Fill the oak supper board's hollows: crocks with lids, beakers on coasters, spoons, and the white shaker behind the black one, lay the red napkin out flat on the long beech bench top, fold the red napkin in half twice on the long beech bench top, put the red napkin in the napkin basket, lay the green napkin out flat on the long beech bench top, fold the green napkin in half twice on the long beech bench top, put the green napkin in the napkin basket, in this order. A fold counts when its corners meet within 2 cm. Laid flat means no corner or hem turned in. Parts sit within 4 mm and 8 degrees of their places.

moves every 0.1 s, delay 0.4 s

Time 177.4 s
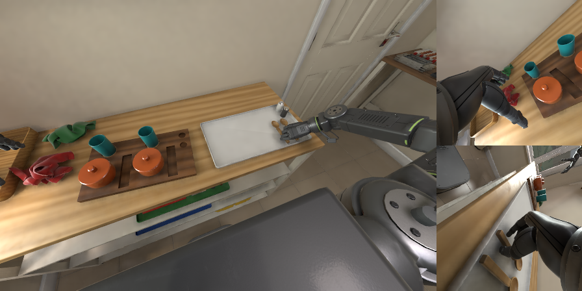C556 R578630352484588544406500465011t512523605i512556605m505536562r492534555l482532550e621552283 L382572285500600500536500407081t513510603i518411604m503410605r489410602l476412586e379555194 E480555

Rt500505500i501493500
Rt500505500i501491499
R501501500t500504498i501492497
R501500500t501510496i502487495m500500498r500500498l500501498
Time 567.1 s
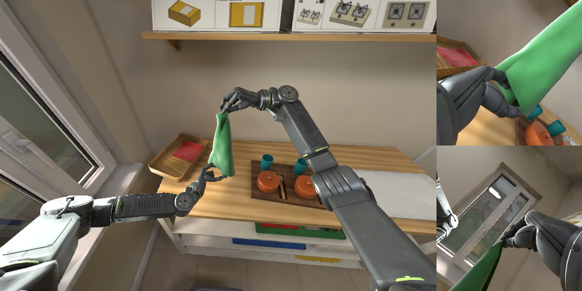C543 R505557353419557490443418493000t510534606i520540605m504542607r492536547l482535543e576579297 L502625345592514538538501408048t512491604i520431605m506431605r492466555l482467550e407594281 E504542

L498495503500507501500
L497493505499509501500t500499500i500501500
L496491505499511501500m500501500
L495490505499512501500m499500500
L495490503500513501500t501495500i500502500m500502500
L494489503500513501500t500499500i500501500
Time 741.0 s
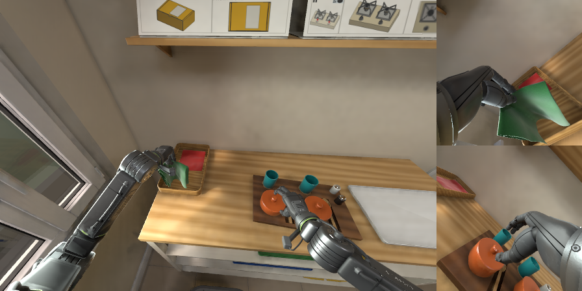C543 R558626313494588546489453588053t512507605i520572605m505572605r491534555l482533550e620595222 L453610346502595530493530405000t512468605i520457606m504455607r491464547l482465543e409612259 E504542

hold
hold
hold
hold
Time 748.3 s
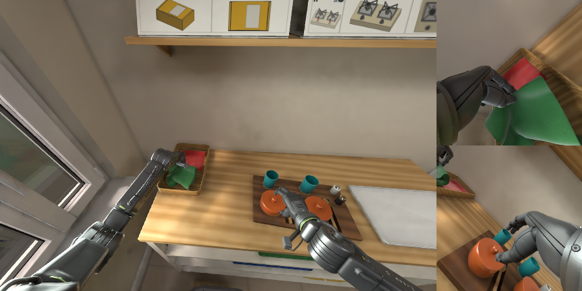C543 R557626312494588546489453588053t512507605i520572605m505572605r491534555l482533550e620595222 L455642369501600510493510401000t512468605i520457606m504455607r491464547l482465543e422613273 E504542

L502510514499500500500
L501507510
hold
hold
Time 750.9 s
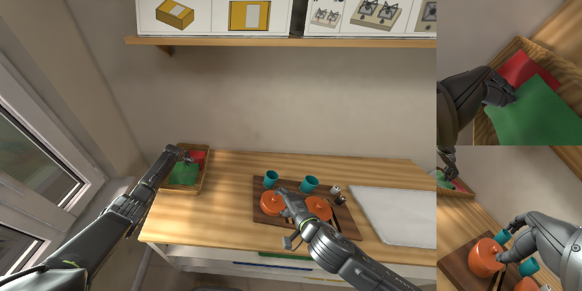C543 R557626312494588546489453588053t512507605i520572605m505572605r491534555l482533550e620595222 L455657384500600500492500400000t512468605i520458606m504455607r491464547l482465543e436604289 E504542

L501499504
L501499505
L500499505
L500499504
L500499503
hold
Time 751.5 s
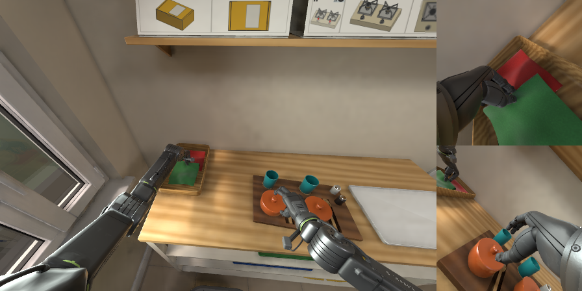C543 R557626312494588546489453588053t512507605i520572605m505572605r491534555l482533550e620595222 L456657385500600500492500400000t512468605i520458606m504455607r491464547l482465543e437603290 E504542

hold
hold
hold
Lt502485494i498507497m501507495r500500501
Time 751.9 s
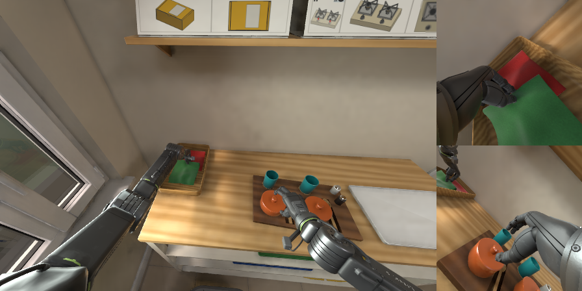C543 R557626312494588546489453588053t512507605i520572605m505572605r491534555l482533550e620595222 L456657387500600500492500400000t512468605i520458606m504455607r491464547l482465543e438602292 E504542

Lt502498498i501494501m501497498r500500503l501501502
Lt501512500i500484501m501486499r500502507l501501504
Lt501516500i501481501m500483500r500501504l501502506
Lt500516500i500484499m500486500l500501505
Lt500508500i499491498r500500502
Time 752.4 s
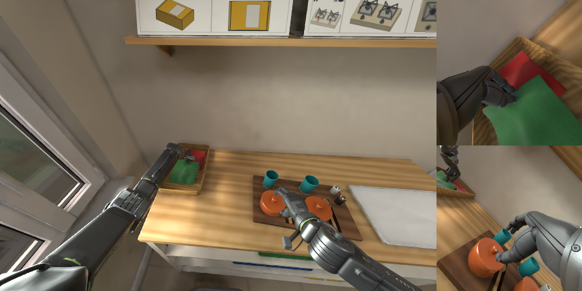C543 R557626312494588546489453588053t512507605i520572605m505572605r491534555l482533550e620595222 L456657387500600500492500400000t511468605i520457606m505454606r492464548l482465543e439602292 E504542

hold
hold
Lr500500502
hold
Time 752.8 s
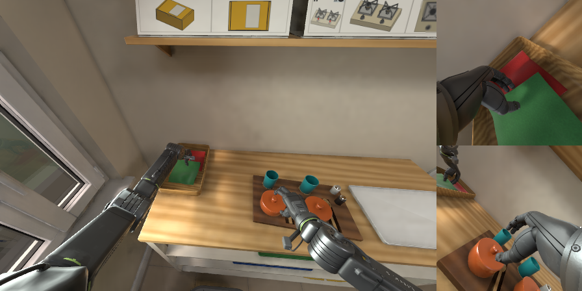C543 R557626312494588546489453588053t512507605i520572605m505572605r491534555l482533550e620595222 L456657387500600500492500400034t512484604i520438606m505437605r492466553l482467549e439602292 E504542

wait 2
L500496499501500500500
L500493499
L500489500502500499500
L499485501503500499500
L499481500
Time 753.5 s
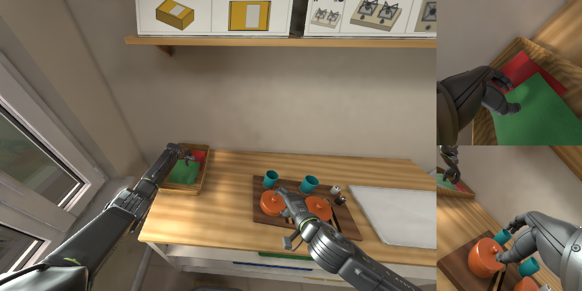C543 R557626312494588546489453588053t512507605i520572605m505572605r491534555l482533550e620595222 L456657387500600500492500400036t512485605i519437605m505436605r492466556l482467550e438602292 E504542

L500479499503500500500
L500477497503500500500
L499478496503501500500
L499484496
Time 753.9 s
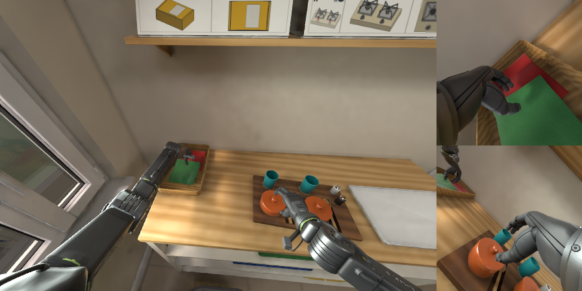C543 R557626312494588546489453588053t512507605i520572605m505572605r491534555l482533550e620595222 L456653388500600502492502400036t512485605i519437605m505436605r492466556l482467550e437602291 E504542

hold
L499496498501500499500
hold
hold
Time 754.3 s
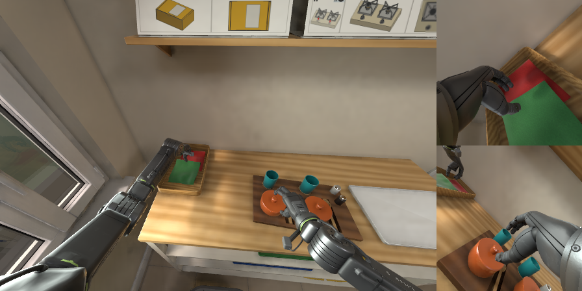C543 R557626312494588546489453588053t512507605i520572605m505572605r491534555l482533550e620595222 L456647387500600505492505400036t512485605i519437605m505436605r492466556l482467550e434603289 E504542

hold
L496498494t500501500i500499500m500499500
L493496488501500500500t500503500i500497500m500497500
L487494479502500500500
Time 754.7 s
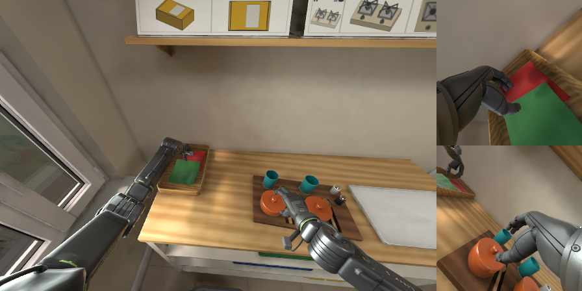C543 R557626312494588546489453588053t512507605i520572605m505572605r491534555l482533550e620595222 L456646387501600506492506401036t512485605i519437605m505436605r492466556l482467550e434604289 E504542

L482491471504500500500
L478489465504500500500t500504500i500497500m500497500
L476488461505500499500t500503500m500498500e463513464
L476489460505500499500t500505500i500495500m500495500e462510463
L475490460505500499500t500502500i500498500m500498500e463508461
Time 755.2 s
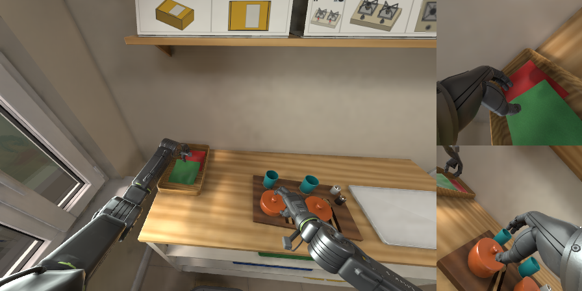C543 R557626312494588546489453588053t512507605i520572605m505572605r491534555l482533550e620595222 L454645383501600507492507401040t512487605i519434605m505434605r492466556l482467550e429607284 E504542

L476492458505501500500t500505500i500495500m500495500
L476494457505501499500t500502500i500498500m500498500
L476497456505501499500t500505500i500495500m500495500
L476501457505501499500t500503500i500498500m500498500
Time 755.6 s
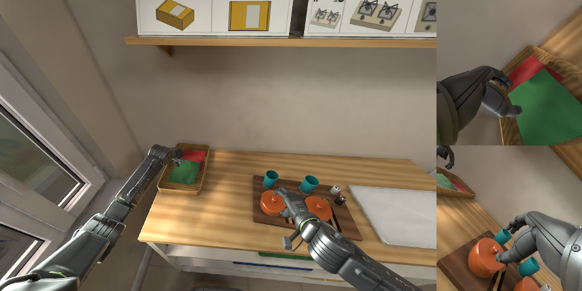C543 R557626312494588546489453588053t512507605i520572605m505572605r491534555l482533550e620595222 L447641372501599513492513401049t512491605i519430605m505430605r492466556l482467550e417611272 E504542

L476503457505501500500t501505500i500495500m500495500
L477504457505501500500i500497500m500497500
L478504459504501499500t500505500i500496500m500495500
L479504461504501499500t500503500m500497500
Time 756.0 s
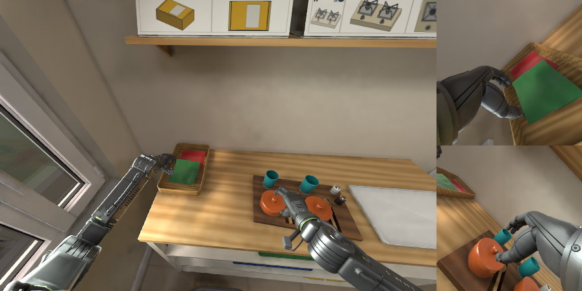C543 R558626312494588546489453588053t512507605i520572605m505572605r491534555l482533550e620595222 L440640359502598519492519402057t512495605i520426605m505426605r492466556l482467550e407612257 E504542

L482503468504501499500t500503500i500497500m500497500
L486503475
L492501484
hold
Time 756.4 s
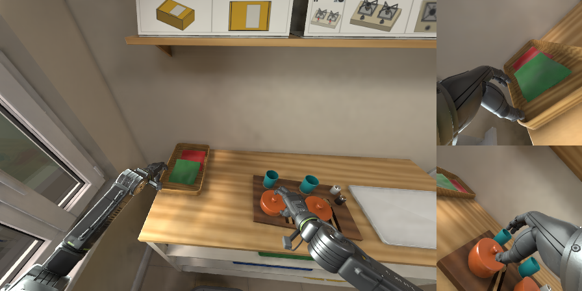C543 R558626313494588546489453588053t512507605i520572605m505572605r491534555l482533550e620595222 L433641347502597524491524403067t513500605i520421605m505421605r492466556l482467550e400610243 E504542

hold
hold
hold
L502501501499500500500t500498500i500503500m500503500
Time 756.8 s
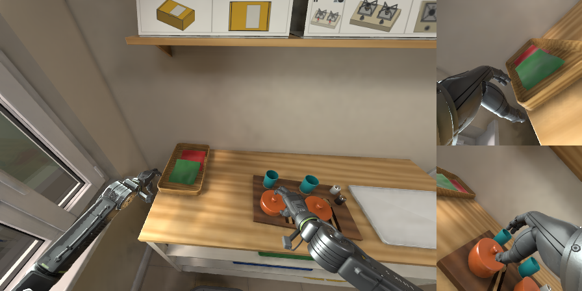C543 R558626313494588547489453588053t512507605i520572605m505572605r491534555l482533550e621595223 L429642339503596527490527404071t513502605i520419605m505419605r492466556l482467550e397608236 E504542

L506502504497500501500t500499500i500502500m500501500
L511505509493499501500t500493501i500504501m500504500r500500499l500500499
L515506514490499501500t500497500i500505500m500504500r500501500l500500501
L519508517488499501500t500492499i500510500m500510500l500500501
L521508518487499502500t500492499i500510500m500512500
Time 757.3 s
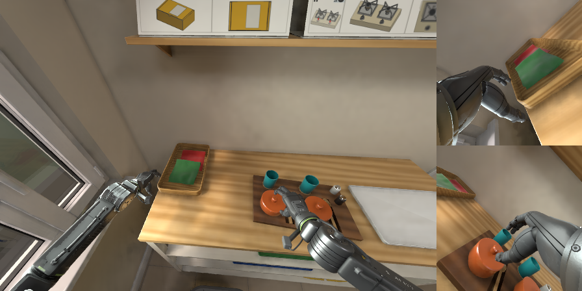C543 R558626313494588546489453588053t512507605i520572605m505572605r491534555l482533550e620595223 L429642339503596527490527404068t513501605i520421605m505420605r492466556l482467550e397608236 E504542

L521510518486499502500t500491500i500512500m500512500
L520512517486500502500t500489500i500512500m500512500
L520516515486500502500t500489500i500512500m500512500
L519518513486500501500t500490500i500513500m500512500
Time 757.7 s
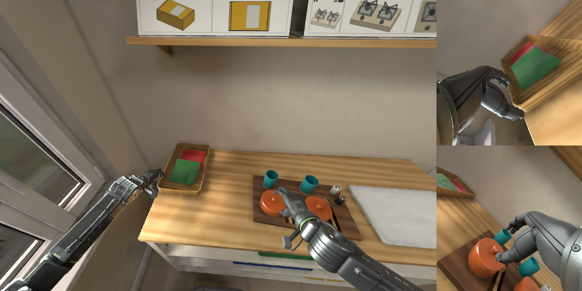C543 R558626313494588546489453588053t512507605i520572605m505572605r491534555l482533550e620595223 L434645343502599516491516402054t513495605i520429605m505428605r492467556l482467550e401611246 E504542

L516521510489500501500t500490500i500506500m500511500
L512521506t500489500i500507500m500505500
L508519503t500498499i500504499m500501499r500499500l500500499
L504515501t500494498i499507498m500505498r500499498l500500498
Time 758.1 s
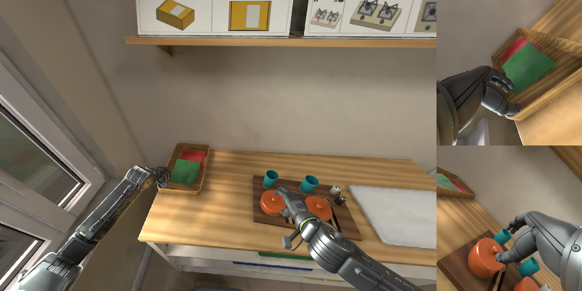C543 R558626313494588546489453588053t512507605i520572605m505572605r491534555l482533550e620595222 L440649348500600501492501400026t513482605i520444606m505444605r492467556l482467551e408612258 E504542

L502509500t500496500i500501500m500502500r500499500l500500499
Lt500495499i500502500m500501500
L500502499t501491498i500503499m500502499r500500498l500500499
Lt500501500i500499500m500499500r500501500l500500501
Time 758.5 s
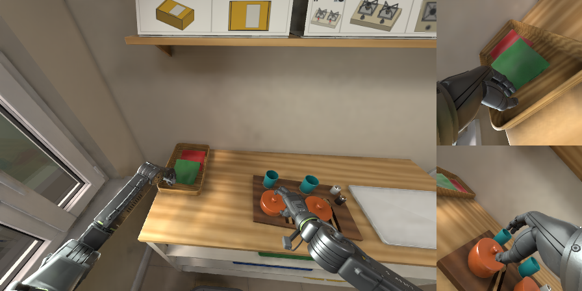C543 R557626312494588546489453588053t512507605i520572605m505572605r491534555l482533550e620595222 L443656350499600493492493401009t513473604i520452605m505451605r492466556l482467550e412614261 E504542

Lt499502502m500499501
Lt499504502
Lr500500501
L499501499
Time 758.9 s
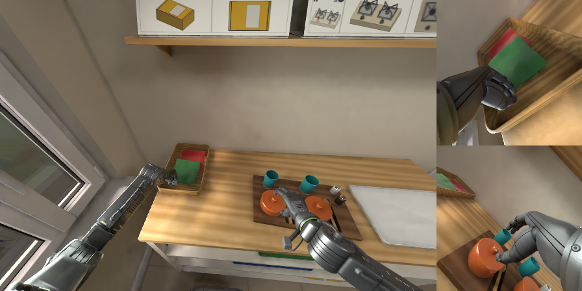C543 R558626312494588546489453588053t512507605i520572605m505572605r491534555l482533550e620595222 L444657351499600493492493401000t513466603i519456604m505454604r492466554l482467549e412614261 E504542

L499504499
L499506499
L499506499
L500506499
